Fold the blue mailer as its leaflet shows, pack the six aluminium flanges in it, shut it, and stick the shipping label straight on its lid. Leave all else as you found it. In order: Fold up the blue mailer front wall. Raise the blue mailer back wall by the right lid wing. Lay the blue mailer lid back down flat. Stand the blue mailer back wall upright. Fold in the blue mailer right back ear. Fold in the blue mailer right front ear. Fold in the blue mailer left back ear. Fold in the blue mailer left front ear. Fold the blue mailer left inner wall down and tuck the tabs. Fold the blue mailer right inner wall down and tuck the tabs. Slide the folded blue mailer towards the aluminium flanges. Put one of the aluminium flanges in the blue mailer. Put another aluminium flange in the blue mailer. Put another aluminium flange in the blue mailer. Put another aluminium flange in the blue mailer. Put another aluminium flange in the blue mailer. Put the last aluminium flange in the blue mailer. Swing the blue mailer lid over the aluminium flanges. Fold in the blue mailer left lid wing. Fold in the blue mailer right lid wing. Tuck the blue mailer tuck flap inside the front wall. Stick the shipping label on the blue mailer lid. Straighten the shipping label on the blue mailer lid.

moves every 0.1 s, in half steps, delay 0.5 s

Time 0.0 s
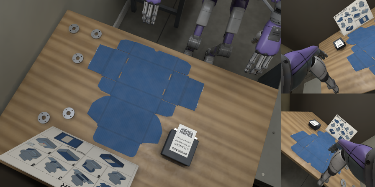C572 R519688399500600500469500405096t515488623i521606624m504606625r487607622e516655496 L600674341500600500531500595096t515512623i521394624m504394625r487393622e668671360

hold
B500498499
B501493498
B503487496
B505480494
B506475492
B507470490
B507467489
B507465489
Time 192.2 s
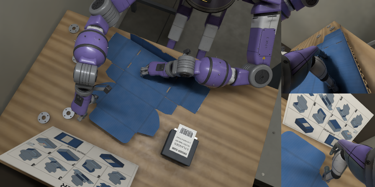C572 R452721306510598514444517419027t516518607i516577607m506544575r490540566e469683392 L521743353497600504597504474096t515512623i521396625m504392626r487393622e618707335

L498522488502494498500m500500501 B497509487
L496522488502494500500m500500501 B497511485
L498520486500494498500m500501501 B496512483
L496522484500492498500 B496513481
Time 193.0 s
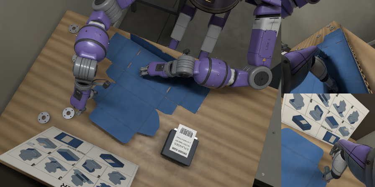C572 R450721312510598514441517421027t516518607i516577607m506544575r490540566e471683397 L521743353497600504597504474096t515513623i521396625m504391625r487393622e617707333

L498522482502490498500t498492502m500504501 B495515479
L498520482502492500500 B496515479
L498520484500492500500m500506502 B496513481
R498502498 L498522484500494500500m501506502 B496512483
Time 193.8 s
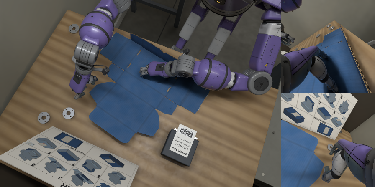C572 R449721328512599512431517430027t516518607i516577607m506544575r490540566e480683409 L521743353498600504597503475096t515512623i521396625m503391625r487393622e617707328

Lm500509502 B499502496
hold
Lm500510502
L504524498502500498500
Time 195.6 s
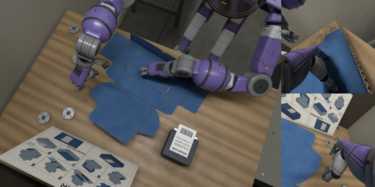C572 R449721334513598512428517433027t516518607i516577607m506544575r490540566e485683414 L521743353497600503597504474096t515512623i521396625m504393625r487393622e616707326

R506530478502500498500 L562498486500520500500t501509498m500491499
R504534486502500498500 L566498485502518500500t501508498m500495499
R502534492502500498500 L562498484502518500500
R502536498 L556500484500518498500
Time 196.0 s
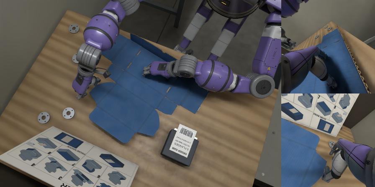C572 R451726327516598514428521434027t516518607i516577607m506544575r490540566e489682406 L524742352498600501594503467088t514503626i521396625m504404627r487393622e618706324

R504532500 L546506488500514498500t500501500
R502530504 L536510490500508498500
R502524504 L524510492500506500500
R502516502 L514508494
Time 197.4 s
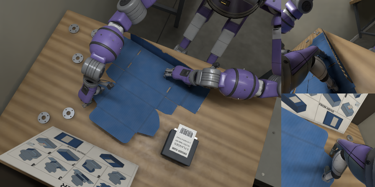C572 R453740323518597517429524434027t516518607i516577607m506544575r490540566e496685398 L548743346498600501584503445096t515511623i521396625m504394625r487393622e641702321

L504526498
Lm499497501
L504526500502502496500t500498500
hold
Lm499496501
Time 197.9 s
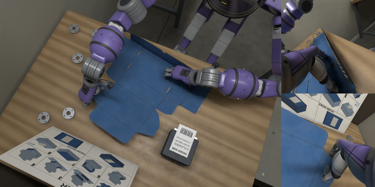C572 R453740323518597516429524434027t516518607i516577607m506544575r490540566e496685398 L548743346496600501584504445096t515514622i521396625m505395625r487393622e641703321

Lt500496501
Lt501495501
Lt501494502m499496501
Lt501493502
R498502500
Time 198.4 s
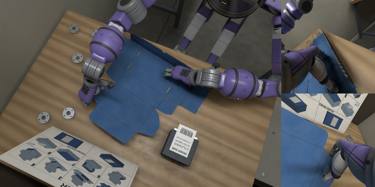C572 R453740323518597516429524434027t516518607i516577607m506544575r490540566e496685398 L548743346497600502583504445096t515514622i521396625m504395625r487393622e641703321

Lt500494502m499496501
Lt500495501
Lm499495500
hold
Lt500495501
L500526502t500495501
hold
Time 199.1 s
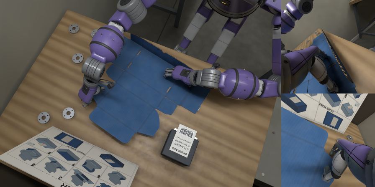C572 R453740323518597516429524434027t516518607i516577607m506544575r490540566e495685398 L548743346497600502583504445096t515513622i521396625m504394626r487393622e641702321

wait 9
Lt499495501
hold
hold
hold
hold
Lm500496499
hold
hold
hold
hold
Lm499496501
hold
hold
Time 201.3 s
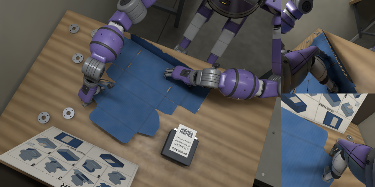C572 R453740323518597516429524434027t516518607i516577607m506544575r490540566e495685398 L548743346497600501583503445096t515512622i521396625m504393625r487393622e641702321

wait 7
Lt499494501
hold
hold
hold
hold
hold
R504506506
R510508512 Lm499497501
R512502516
R510492518498500502500
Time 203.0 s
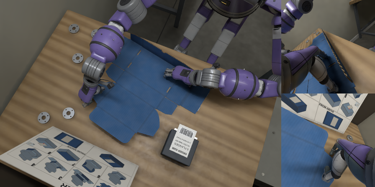C572 R453740323518597516429524434027t516518607i516577607m506544575r490540566e495685398 L548743346497600501583503445096t515512622i521396625m504393625r487393622e641702321

R508476516496500502500 Lt498495501
R508464512496500502500 L500526502
R508458510496500502500
R508464512498500504500e482490526
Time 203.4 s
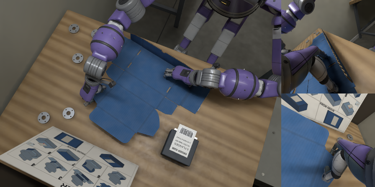C572 R455740325518597516429524434027t516518607i516577607m506544575r490540566e494687401 L548743346497600501583503445096t515512622i521396625m504393625r487393622e641702321

R508466514498500504500i500499501
R508468514
R510470514498498500500
R512470516498494502500 Lm500496500
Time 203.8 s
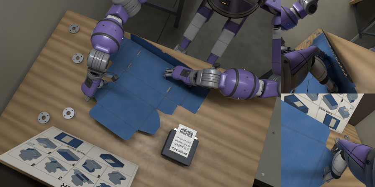C572 R457734328515598514428521434028t516518607i516577607m506544575r490540566e490689409 L548743346497600502583504445096t515512622i521396625m504394626r487393622e641702321

R512470520498494502500i500499499
R512470520498494500500
R512472524498494500500i500498499
R512474524498494502500
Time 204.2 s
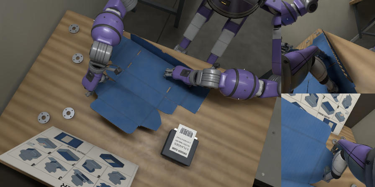C572 R459726332513599512428517433028t516518607i516577608m506544575r490540566e486687415 L548743346497600502583504445096t515512622i521396625m504394626r487393622e641702321

R514476526498492502500 Lm499497499
R514474526498490502500
R516476528498490502500i500498499
R516478528498490502500
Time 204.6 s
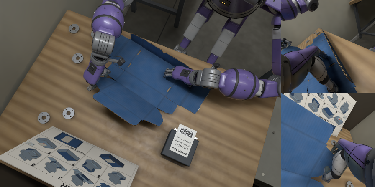C572 R462720336511599510430515430028t516518607i516577608m506544575r490540566e484687420 L548743346497600502583503445096t515512622i521396625m504393626r487393622e641702321

R516478530498490502500 Lm499497501
R516480532498490500500
R516484528498488500500 Lm499498501
R516486526498488502500
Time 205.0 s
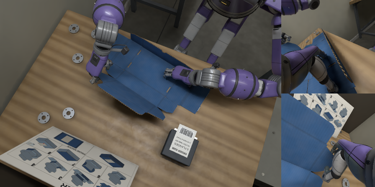C572 R466714343508599509435512425027t516518607i516577608m506544575r490540566e481686428 L548743346498600501583503445096t515512622i521396625m504393624r487393622e640702321

R514488524496488502500 Lm499498501
R514492526496488500500e496490538
R512494524496488500500
R512494524496486502500
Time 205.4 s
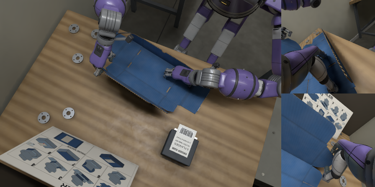C572 R469710349506600508440510420027t516518607i516576608m506544575r490540566e480686434 L548743346498600501583503445096t515512622i521396625m504393625r487393622e640702321

R512494522498486502500
R510494522498486502500
R510496520496488500500
R510498520496488500500
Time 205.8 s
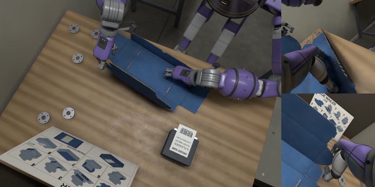C572 R472707354504600505448506415027t516518607i516576607m506544575r490540566e479685441 L548743346497600502583503445096t515512622i521396625m504393625r487393622e641702321

R508498518496488502500 Lt499495502m499498501
R504500514498490502500
R502502510498494500500 Lm499498501
R502502506498496500500 Lt499495501
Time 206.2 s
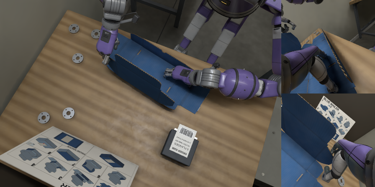C572 R475705359501600503457503410027t516518607i516576607m506544575r490540566e478683448 L548743346497600502583503445096t515512622i521396625m504393625r487393622e641702321

R500502504500496500500
hold
hold
hold
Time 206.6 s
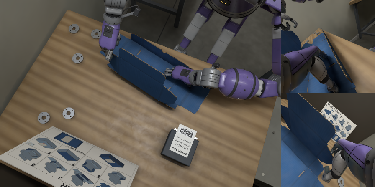C572 R477705363500600500464500407027t516518607i516576607m506544575r490540566e479682456 L548743346497600502583504445096t515512623i521396625m504394626r487393622e641702321

hold
hold
Lt500496500
Lm499498500
hold
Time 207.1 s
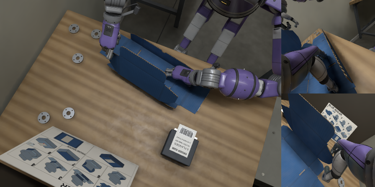C572 R477705363500600500466500406027t516518607i516576607m506544575r490540566e479682456 L548743346497600502583504445096t515512623i521396625m504394626r487393622e641702321

Ri500499500 Lt500495501m499498500
hold
hold
hold
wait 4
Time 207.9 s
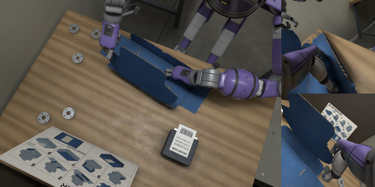C572 R477705363500600500466500406027t516518607i516576607m506544575r490540566e479682456 L548743346497600501583503445096t515512622i521396625m504393625r487393622e641702321

Lm499499501
hold
hold
hold
hold
hold
hold
hold
Ri500499501
hold
hold
Ri500499500
Lm499499501
hold
Ri500499499
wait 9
Lm499500501
hold
hold
R500502502500498500500
R502502506500494500500
R506502512500490500500
R508500516500488498500
R508500518500488498500
R508502518500488500500i500499500
R508502518500488500500
R508502518500486500500
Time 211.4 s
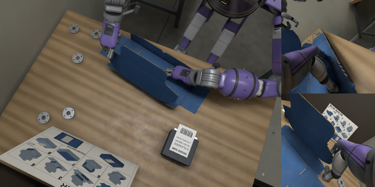C572 R478705364500600500468500405027t516518607i516576607m506544575r490540566e479682457 L548743346497600502583503445096t515512622i521396625m504393625r487393622e641702321

R508502518500486500500
R510502518500488500500
R510504518500488498500
R510506518500486498500
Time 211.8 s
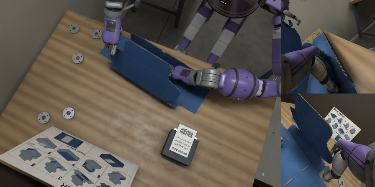C572 R480705369500600500477500403027t516518607i516577607m506544575r490540566e479680462 L548743346497600502583503445096t515512622i521396625m504393625r487393622e641702321

R510508520502486500500
R510508518502488500500
R508508516500490500500
R508508514500490500500
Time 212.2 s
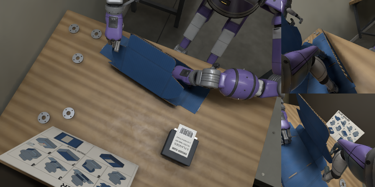C572 R482705373500600500486500401028t516518607i516577608m506544575r490540566e480678467 L548743346497600502583503445096t515512622i521396625m504393625r487393622e641702321

R506508512500492500500i500498500
R504506508500494498500
R500504504
hold
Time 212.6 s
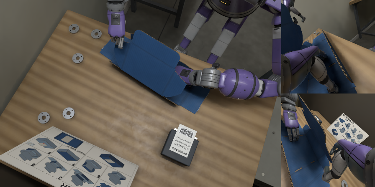C572 R484706377500600500496500400027t516518607i516577608m506544575r490540566e481676472 L548743346497600502583503445096t515512622i521396625m504393625r487393622e641702321

hold
hold
hold
Ri500499500
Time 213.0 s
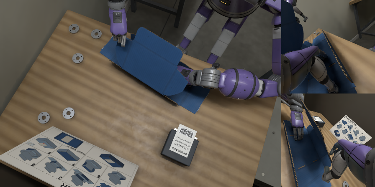C572 R486707379500600500501500400027t516518607i516576608m506544575r490540566e483673476 L548743346497600502583503445096t515512622i521396625m504393625r487393622e641702321

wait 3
R494498490500502500500
R488494480502506500500i500500499
R480490468502510500500
R476488462500512500500
R474488460500512500500
R474490460500514500500i500500501
R474496458500514502500
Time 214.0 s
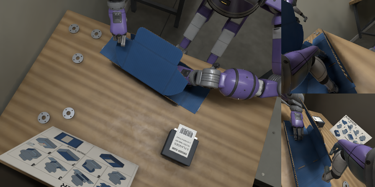C572 R485707379500600500501500400027t516518607i516576608m506544575r490540566e482674476 L548743346497600501583503445096t515512622i521396625m504393625r487393622e641702321

R474502458500514502500
R472504458500514500500
R472504458500514500500
R474506458500514500500e496504460
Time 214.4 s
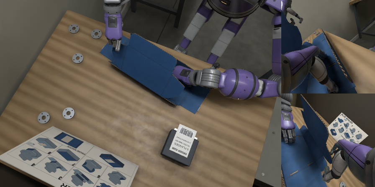C572 R481704372501600500492500400027t516518607i516576607m506544575r490540566e480679466 L548743346497600501583503445096t515512622i521396625m504393625r487393622e641702321

R474508458500514502500 Lm499501501
R472510458498514502500
R472514460498512500500
R476516464500512500500
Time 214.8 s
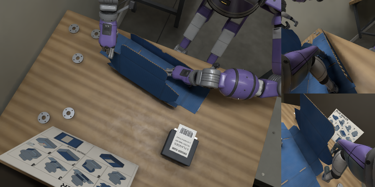C572 R475704362501600500481501402027t516518607i516577608m506544575r490540566e479683453 L548743346497600501583503445096t515512622i521396625m504393625r487393622e641702321

R480516468500510502500
R486514478500508502500
R490512484500506500500
R494508490
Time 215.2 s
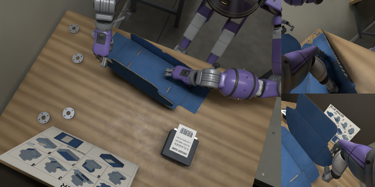C572 R470705353501600500471500404027t516518607i516576608m506544575r490540566e478684445 L548743346497600501583503445096t515512622i521396625m504393625r487393622e641702321

hold
hold
hold
hold
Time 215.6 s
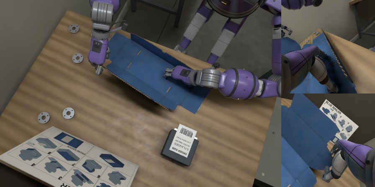C572 R466708348500600500465500406027t516518607i516576608m506544575r490540566e479685441 L548743346497600501583503445096t515512622i521396625m504393625r487393622e641702321

hold
R496504498
hold
hold
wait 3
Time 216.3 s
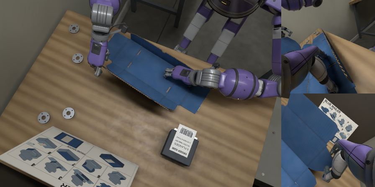C572 R466709347500600500464500407027t516518607i516576608m506544575r490540566e479686440 L548743346497600501583503445096t515512622i521396625m504393625r487393622e641702321

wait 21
L502522500t499493502i500501500m499502501
L502510500502498498500t500493503i500504501m500505501r500505500
L502496498t500491502i500504500m500508500r500507500
L508494490502496498500t501489502m500512500r500510500
L518496482502492500500t500490501i500501499m500511500r500505500
L536500468500490500500i500504498m500505500r500508500
L548500452500492500500t500494500i500499499m500506500
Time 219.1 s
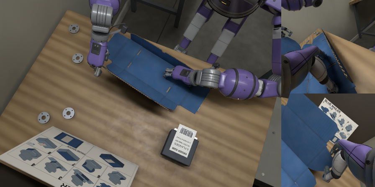C572 R465709347500600500464500407027t516518607i516576608m506544575r490540566e479686440 L548743346497600502583503445096t515512622i521398625m504393625r487394622e641702321

L556500442500492500500t500491500i501490497m500505500r500510500
L556502440500492500500t500490500m500507500r500510500
L548504448500492500500t500497500r500504500
L536506462500492498500t500498500i500498500m500505500r500504500
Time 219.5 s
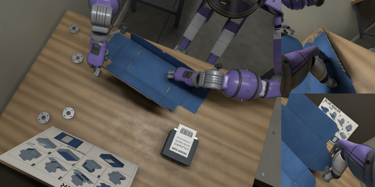C572 R465709347501600500464500407027t516518607i516576608m506544575r490540566e479686440 L551742343498600503585503448080t515500625i521406628m504406625r488403622e643701321

L526508476500492498500t500501500i500503501m501500500r500496500
L518512484t500494500i499509502m500502500r500497500
L512514492500498500500t501483498i499516502m500505499r500498500
Lt502473494i499520501m500510498r500501500
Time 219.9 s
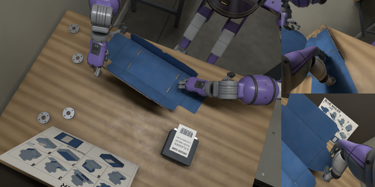C572 R465709347501600500464500407027t516518607i516576608m506544575r490540566e479686440 L563742331498600502588503453071t515491625i521397625m504412625r488415622e656697322

L500512500t501473493i500518500m500511498r500504500
Lt501483496i500514499m500506499
Lt498525504i501506498m500494501r500503500
L504516500i500505498m500492502
